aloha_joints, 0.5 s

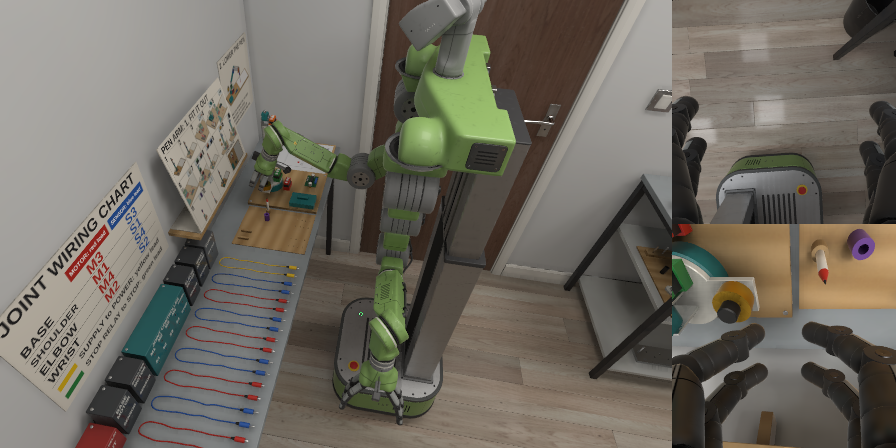R joints 0 -1 40 78 136 116 52, 593 -222 116, 37 -10 -92, 5 99 -9, 28, tips 18 -22 147, 18 22 147, -18 22 147, -18 -22 147. L joints 90 -24 3 129 148 106 -128, 88 490 22, 3 34 -94, 100 -9 0, 126, tips 18 74 147, 18 -74 147, -18 -74 147, -18 74 147. Torso joints 708. Base. Camera 157 902 1082, 8 -70 -71, -99 -16 4
[1.568, -0.417, 0.045, 2.252, 2.581, 1.851, -2.242, 1.00, 0.018, 0.074, 0.147, 0.018, -0.074, 0.147, -0.018, -0.074, 0.147, -0.018, 0.074, 0.147, -0.003, -0.024, 0.695, 1.362, 2.367, 2.020, 0.905, 0.22, 0.018, -0.022, 0.147, 0.018, 0.022, 0.147, -0.018, 0.022, 0.147, -0.018, -0.022, 0.147, 0.708, 0.000, 0.000, 0.000]

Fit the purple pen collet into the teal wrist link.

[1.569, -0.416, 0.045, 2.252, 2.582, 1.852, -2.243, 1.00, 0.018, 0.074, 0.147, 0.018, -0.074, 0.147, -0.018, -0.074, 0.147, -0.018, 0.074, 0.147, 0.024, 0.010, 0.730, 1.213, 2.592, 2.121, 0.158, 0.22, 0.018, -0.022, 0.147, 0.018, 0.022, 0.147, -0.018, 0.022, 0.147, -0.018, -0.022, 0.146, 0.708, 0.000, 0.000, 0.000]
